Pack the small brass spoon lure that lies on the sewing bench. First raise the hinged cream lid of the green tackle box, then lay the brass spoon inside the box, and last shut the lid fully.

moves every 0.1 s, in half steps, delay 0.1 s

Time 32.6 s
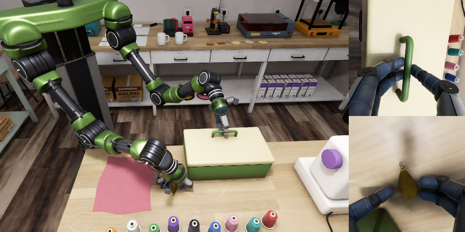C541 R500695364502600506402500519035t500473629i512525631m488525631e412664409 L554657407528587459505456410003t500511645i512490647m488493646e481666488

Ri500495500m500495500
Rt500504500i500495500m500495500
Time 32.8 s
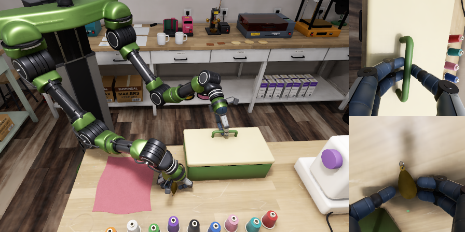C541 R500695364502600506402500519029t500476629i512522631m488522631e412664409 L554657407528587459505456410003t500511645i512490647m488493646e481666488

Rt500504501i500495500m500495500
Rt500504501i500495500m500495500
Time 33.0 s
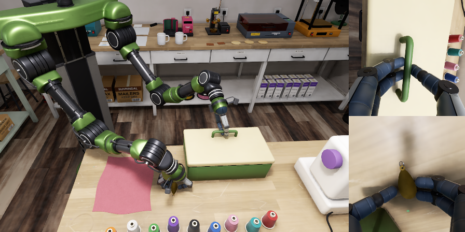C541 R500695364502600507402500519024t500478629i512519631m488519631e412664409 L554657407528587459505456410003t500511645i512490647m488493646e481666488

Rt500504501i500495500m500495500
Rt500505500i500495500m500495500
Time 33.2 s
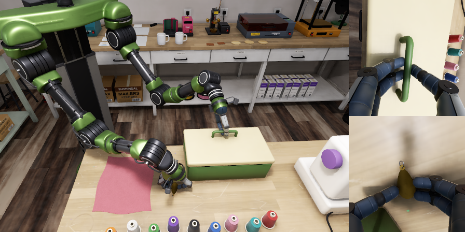C541 R500695364502600506402500519019t500480629i512517631m488517631e412664409 L554657407528587459505456410003t500511645i512490647m488493646e481666488

R496502501t500501500i500499500m500499500
Rt500502499i500499499m500499499
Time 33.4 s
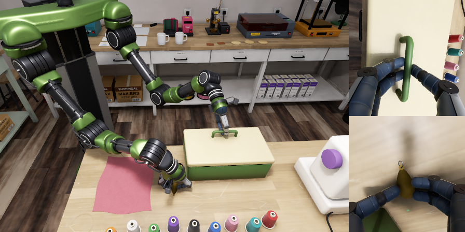C541 R500695364502600507402500519016t500482630i512515631m488515631e412664409 L554657407528587459505456410003t500511645i512490647m488493646e481666488

R496500501t500502498i500498498m500498498 L498492499502500499500
R498496501 L499484496508500500500
